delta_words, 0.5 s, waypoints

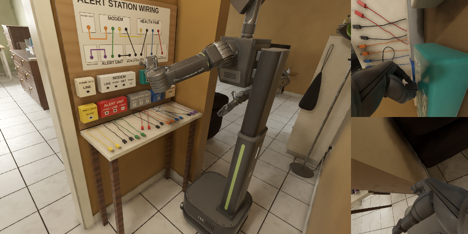R 406 568 1304, -61 33 -72, -38 68 63, 81, tips 13 -10 103, 18 89 104, 3 89 105, -11 90 102, -24 88 86. L -118 329 1240, 9 26 96, -4 -96 26, 6, tips 10 -27 104, 13 -54 106, 5 -38 52, -9 -36 47, -18 -35 42. Base. Camera 1386, 3 44 90, 100 -7 0

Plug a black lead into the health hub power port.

R right 0 tipaway 0 L left 1 up 7 near 25 tipaway 0 open 11t502507500i500494500m500502507r500502505l500502504 B500500500
